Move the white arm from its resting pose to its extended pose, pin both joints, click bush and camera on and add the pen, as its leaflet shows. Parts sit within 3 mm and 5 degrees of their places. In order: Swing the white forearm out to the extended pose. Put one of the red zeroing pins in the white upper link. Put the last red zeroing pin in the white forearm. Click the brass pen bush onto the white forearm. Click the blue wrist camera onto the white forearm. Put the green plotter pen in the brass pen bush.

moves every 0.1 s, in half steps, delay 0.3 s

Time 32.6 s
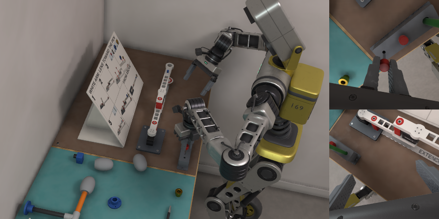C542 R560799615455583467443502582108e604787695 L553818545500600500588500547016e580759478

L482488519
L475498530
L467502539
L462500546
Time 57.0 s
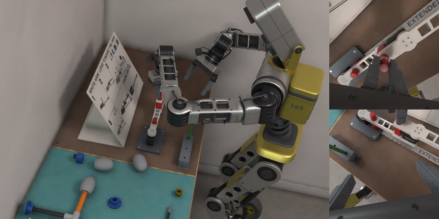C542 R560799615455583467443502582108e604788694 L527810609500600500588500547016e539765539

L500506500
L500506500
L500506500
L500506500
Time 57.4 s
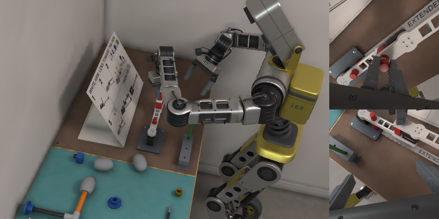C542 R560799615455583467443502582108e604788694 L526811609500600500588500547016e539765539

L500506500
L500506500
L500506502
L500506502
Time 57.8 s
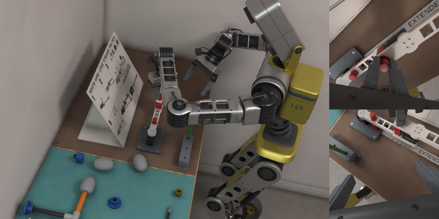C542 R560799615455583467443502582108e604788694 L527812609500600500588500547016e539766539

hold
L502506500
hold
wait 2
L500502500500500500507
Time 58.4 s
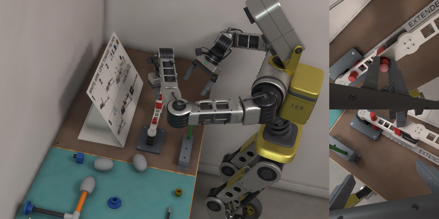C542 R560799615455583467443502582108e604788694 L527813609500600500588500547016e539766539

L500500500500500500515
L500500500500500500509
L500498500
hold
L500498500500502500511
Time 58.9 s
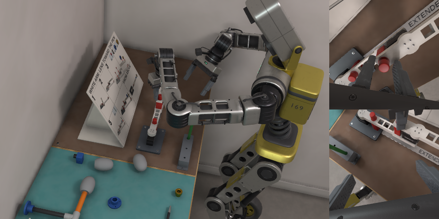C542 R560799615455583467443503582108e604788694 L527813609500600500588500547031e539766539

L500500500
hold
hold
L500498500
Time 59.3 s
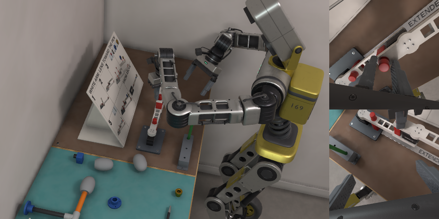C542 R560799615455583467443502582108e604788694 L527813609500600500589500546036e539766539

L500490500
L500480500
L500472500e498478498
L500468500e498476498
L500468500e499486504
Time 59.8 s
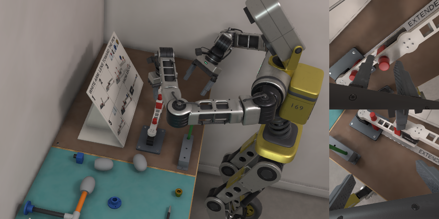C542 R560799615455583467443502582108e604788694 L527811609500600500589500546036e539766539

L500474498e500492500
L503486484e501492482
Re500502502 L506498466500504500500
L508500453502506500500
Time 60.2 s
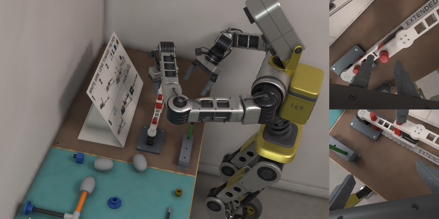C542 R560799615455583467443502582108e604788694 L527804609500600500589500546036e539762539

L510502445502506500503
L511504439500506498500
L511502435500508498500
L514502431502508500500
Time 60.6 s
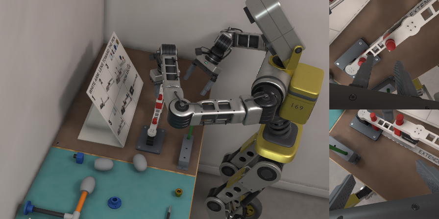C542 R560799615455583467443502582108e604787694 L528803601499600501590500544039e540760532

L514504429502508500500
L515504425502508500500
L514502421500510500500
L514502419500510500500
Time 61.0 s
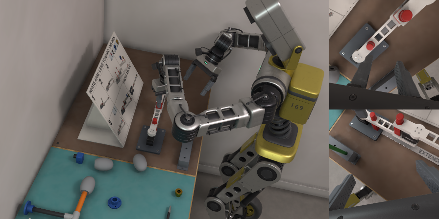C542 R560799615455583466443503582108e604787694 L531804586499600502592500538039e544762518

L516502420502508500503
L518502418502508500500
L518500418500510500500
L516502420500510500500
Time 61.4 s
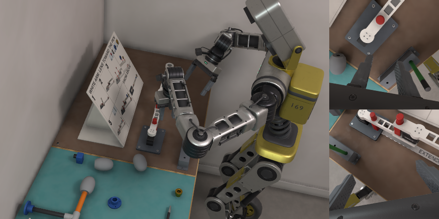C542 R560799615455583466443503582108e604787694 L534805569499600503595500532039e553762501

L516504422502510500500
L516504422502508500500
L515502423500508500503
L515502427500508500500
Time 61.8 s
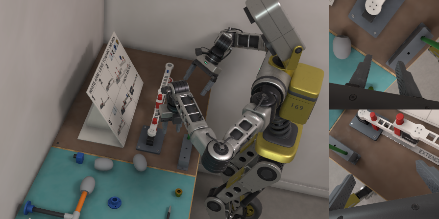C542 R560799615455583466443503582108e604787694 L537805551499600505597500525042e567760486

L514502433500508500500
L514502440502506500500
L513500445502506500500
L510502451500506500500
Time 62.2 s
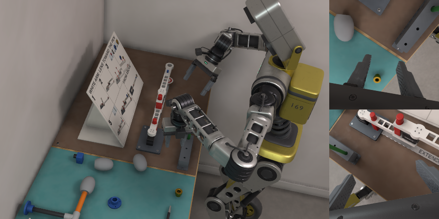C542 R560799615455583466443503582108e604787694 L540806535499600506598500519045e584757476

L507504457500504500500
L505510468500504500500e527502495
L505520481500504500500
L503528480500504500500
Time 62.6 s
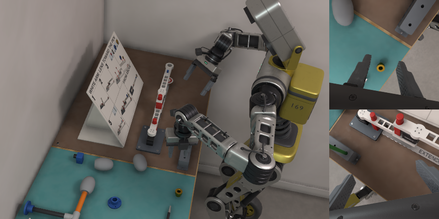C542 R560799615455583467443503582108e604787694 L543806523499600507599500514045e597754473

L504534476502504500500
L507538473502504500500
L509540471502504500500
L509540471502506500500
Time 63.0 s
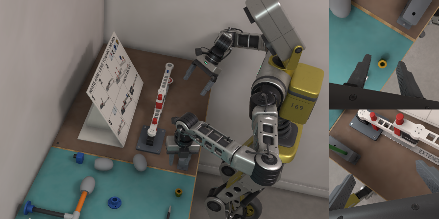C542 R560799615455583467443502582108e604787694 L544811518499600508599500511045e602754472

L509540471500506500500
L511538473500506500500
L510536475502504500500
L508530479502504500500
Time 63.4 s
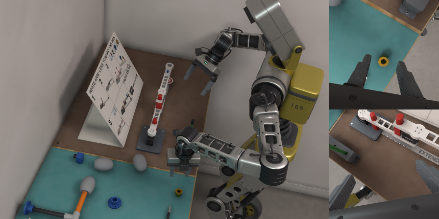C542 R560799615455583467443502582108e604787694 L546820512499600509600500507045e607752471

L505524485
L502514490500502500500
hold
hold
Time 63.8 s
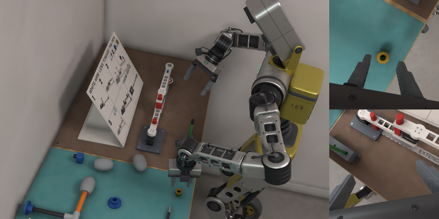C542 R560799615455583467443502582108e604787694 L548827507500599510600500503045e610751471

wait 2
L500508500
L500516500500500500497
L498520502
L498522502
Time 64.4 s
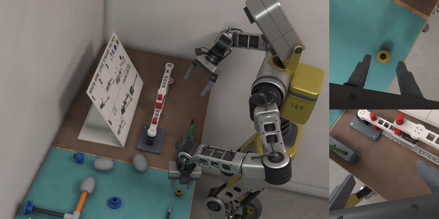C542 R560799615455583467443502582108e604787694 L548828506500599510600500503045e610751471

L500524502
L500524500
L498520500500500500496
L498516500
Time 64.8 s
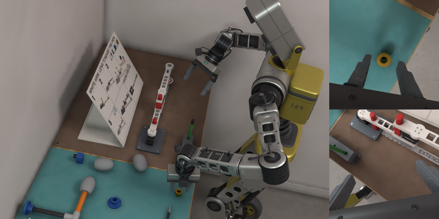C542 R560799615455583467443502582108e604787694 L547833506500599510600500503045e608751471

L500510500
hold
hold
L500500500500500500495
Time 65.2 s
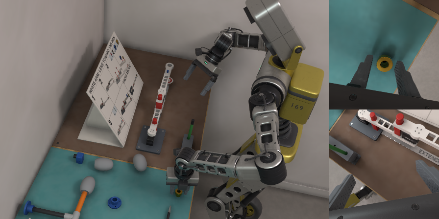C542 R560799615455583467443502582108e604787694 L547837506500599510600499503040e606751471

hold
L500500500500500500495
hold
L500500500500500500470
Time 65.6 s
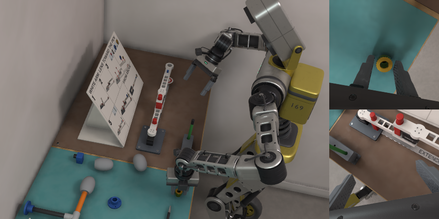C542 R560799615455583467443502582108e604787694 L547837506500599510600499503035e605751471

hold
hold
hold
hold
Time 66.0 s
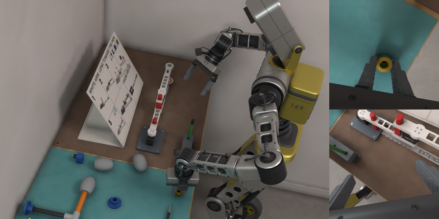C542 R560799615455583467443502582108e604787694 L547837506500599510600499503026e605751471

R497500504496502499500
R496500511490506498500e519518509
R493502519484512499500e532530514 Le504506499
R491504529478516498500e544538518
R489504541474520498500e557542522
R489508553474524500500e571544524
R489512565473526501500e583542524
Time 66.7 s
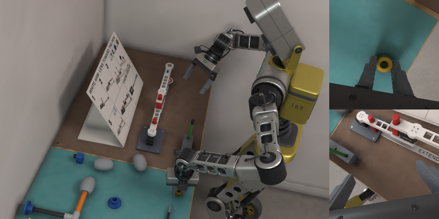C542 R559799617454581463447509585108e608791696 L547837506500599510600499503026e606752471

R500498500500500500500
hold
hold
hold
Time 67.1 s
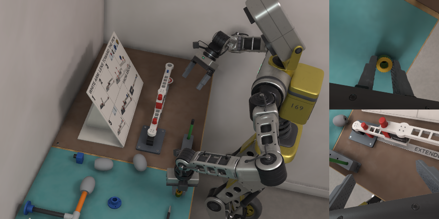C542 R558800623451576458456520587108e616796699 L547837506500599510600499503026e606752471

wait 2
Re502530478
Re504556454
Re504562442
Re503558438
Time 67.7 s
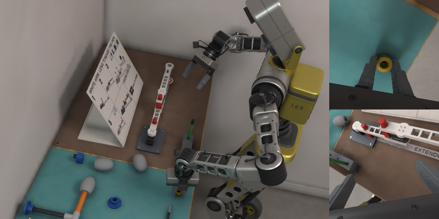C542 R558800623451576458456520587108e616796699 L547837506500599510600499503026e606752471

Re502554431
Re502550427
Re503542425
Re501526449
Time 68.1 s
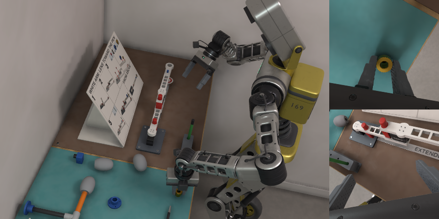C542 R558800623451576458456520587108e616808687 L547837506500599510600499503026e606752471

hold
hold
hold
R501504516498506502500e517502521
